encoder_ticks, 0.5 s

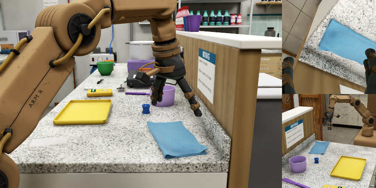R joints 43 33 53 -28 93 -113, 366 -287 141, 19 -19 -96, 74 67 2, 106, tips 0 -64 122, 10 63 123, -10 63 123. Torso joints 401. Camera -232 -214 320, 97 1 -25, 1 -100 -1
2537,2427,2651,1727,3111,764,106,0,-64,122,10,63,123,-10,63,123,401

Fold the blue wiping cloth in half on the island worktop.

done
